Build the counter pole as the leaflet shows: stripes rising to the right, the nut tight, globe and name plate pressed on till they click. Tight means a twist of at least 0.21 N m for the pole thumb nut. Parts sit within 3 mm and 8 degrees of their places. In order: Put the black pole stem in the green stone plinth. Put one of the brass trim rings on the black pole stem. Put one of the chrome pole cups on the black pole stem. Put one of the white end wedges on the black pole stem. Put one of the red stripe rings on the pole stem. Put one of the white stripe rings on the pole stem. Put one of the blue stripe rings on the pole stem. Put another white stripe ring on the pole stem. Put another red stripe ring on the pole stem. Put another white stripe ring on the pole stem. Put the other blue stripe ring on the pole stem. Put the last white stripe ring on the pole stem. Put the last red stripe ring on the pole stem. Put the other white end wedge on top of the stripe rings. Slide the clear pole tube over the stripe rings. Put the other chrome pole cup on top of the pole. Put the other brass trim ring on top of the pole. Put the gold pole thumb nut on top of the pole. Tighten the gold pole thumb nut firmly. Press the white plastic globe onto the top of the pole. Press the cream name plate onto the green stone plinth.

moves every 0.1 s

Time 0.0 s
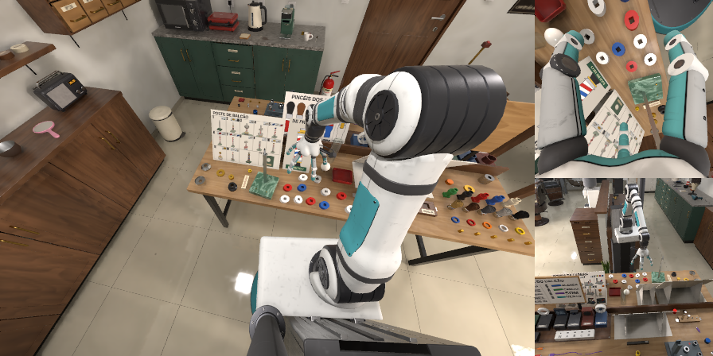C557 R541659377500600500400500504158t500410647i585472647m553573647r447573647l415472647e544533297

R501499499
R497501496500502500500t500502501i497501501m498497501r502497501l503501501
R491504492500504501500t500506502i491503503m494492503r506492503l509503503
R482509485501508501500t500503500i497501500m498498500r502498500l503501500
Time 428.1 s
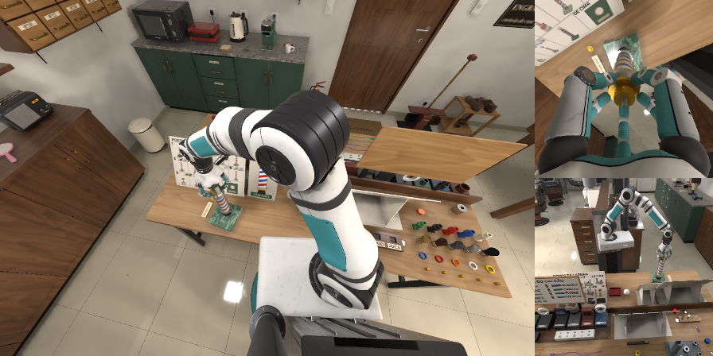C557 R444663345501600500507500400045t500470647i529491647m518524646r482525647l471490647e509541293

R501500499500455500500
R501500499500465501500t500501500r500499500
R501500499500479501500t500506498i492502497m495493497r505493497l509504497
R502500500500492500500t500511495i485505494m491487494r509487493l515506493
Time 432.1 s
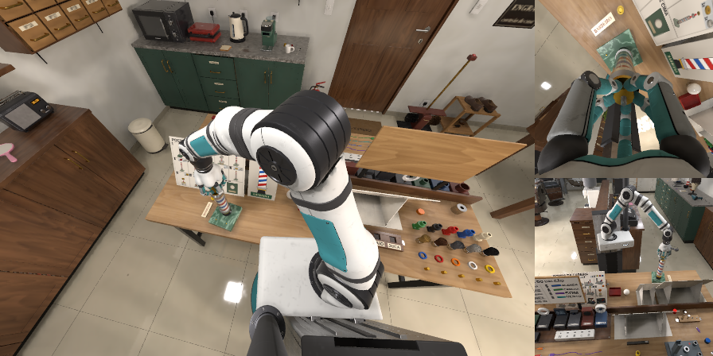C557 R443662345500600500596500472019t500483643i515492643m511514643r492516643l483494643e509541293

R502506500500513500500
hold
hold
R502505500t500505498i493505496m494493496r503491496l509503496
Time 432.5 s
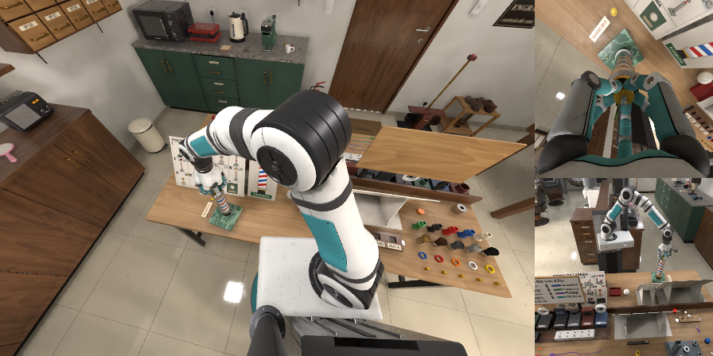C557 R443662345500600500592501461021t500482643i516492643m512514643r492517643l482494643e509540293

Rt500502499i497502498m497497498r502496498l504501498
R502504500t500500499i499500500m500499500r501499500l501500500
R502503500500497500500t500500499i500500499m500499499r500500499l500500499
R502503500500487500500t500500499i500501499m500499499
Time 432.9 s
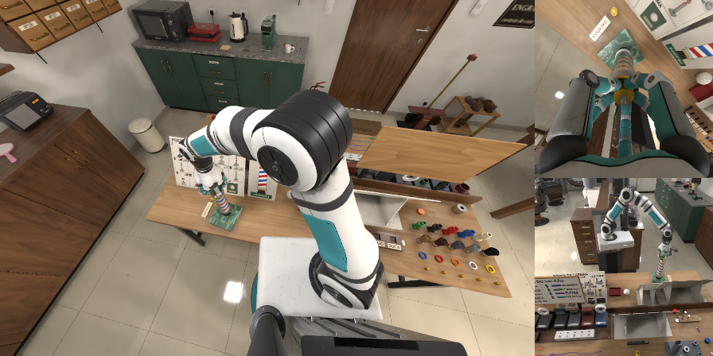C557 R443661345500600500593500464026t500479644i518490644m513516644r491519644l480493644e509540293

R502504500500476500500i500501499m500500499r500500499l500501499
R502503500500463500500t500499500i501500500m501500500r500501500l499501500
R502503500500452500500t500498500i502500500m502500500r500501500l498502500
R502503500500447500500t500498500i502499500m503500500r500502500
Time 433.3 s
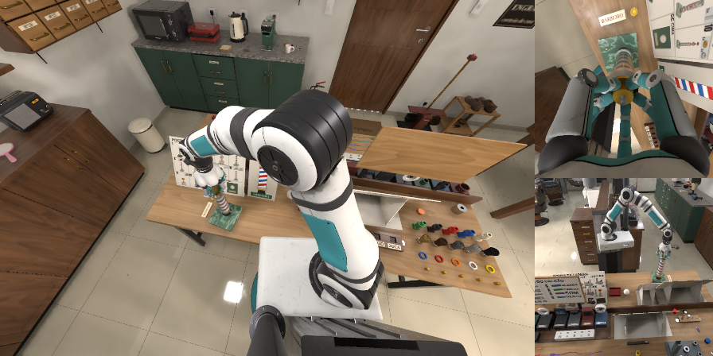C557 R444662345499600500598500520028t500478643i520491643m513518643r489520643l479491643e509540293

R502503500500446500500m504500500r500502500
R502503500500446500500t500499500l498503500
R502503499500446500500i502499500
R502503499500446500500t500499501i502499501m502502501r499502501
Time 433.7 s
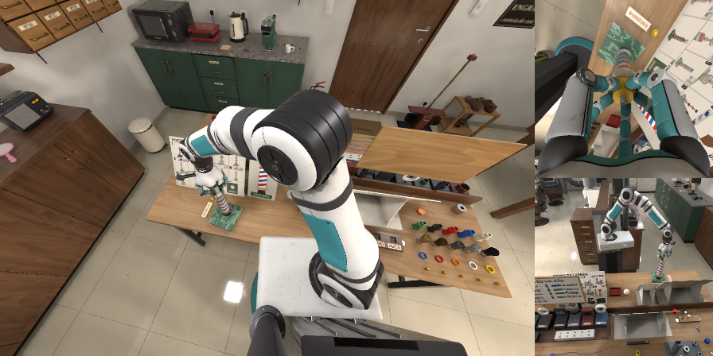C557 R444662345499600500556501583029t500477643i521491643m515517643r490520643l478493643e509540293

R501502499500446500500t500498501i503499501r498502501l498500501
R501502500500446500500m502502502r498503502
R502503500500446500500
R502503500500446500500t500499501i502499501l499500501
